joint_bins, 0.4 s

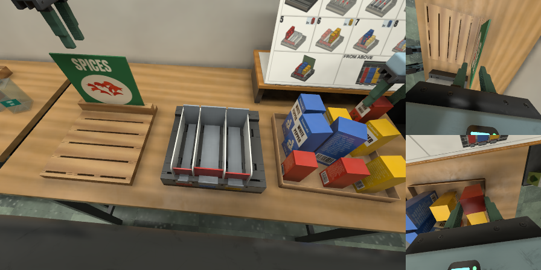R joints 118 57 -80 79 88 -99 17, 567 -431 962, 0 0 -100, 8 -100 0, 49. L joints 142 45 -97 76 -76 103 -58, 574 333 1089, 0 0 -100, 100 0 0, 28. Torso joints 388. Base. Camera 194 6 1280, 58 5 -81, 8 -100 0

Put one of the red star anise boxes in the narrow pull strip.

145 117 140 114 129 97 124 99 120 129 125 130 127 122 128 65 139 128 128 128
